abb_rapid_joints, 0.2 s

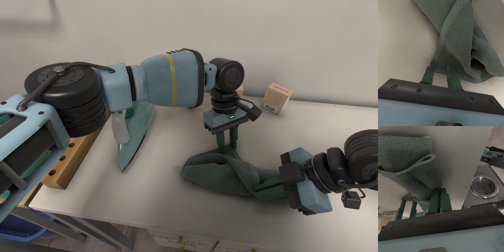R joints 134 55 -122 130 -81 37 -26, 388 -128 867, 0 56 -83, -100 0 0, 5. L joints 114 3 -96 63 109 -81 -88, 520 -52 844, -28 -19 -94, -57 82 0, 28. Torso joints 379. Base. Head 9 49. Camera 202 12 1279, 65 10 -75, 15 -99 0
T_ROB_R: MoveAbsJ [134.2,55.1,-122.3,129.8,-80.9,37.3,-26.0], vmax, fine, tool0;
T_ROB_R: g_MoveTo 4.6;
T_ROB_L: MoveAbsJ [114.5,2.7,-95.9,62.6,108.9,-81.3,-87.5], vmax, fine, tool0;
T_ROB_L: g_MoveTo 28.5;
Set_torso [379.2];
Set_base [0.0,0.0,0.0];
Set_head [8.7,48.6];

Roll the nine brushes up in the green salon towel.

T_ROB_R: g_MoveTo 6.4;
T_ROB_L: MoveAbsJ [114.1,2.6,-96.0,62.4,108.6,-81.1,-87.7], vmax, fine, tool0;
Set_base [0.0,0.1,0.0];
Set_head [8.9,48.6];
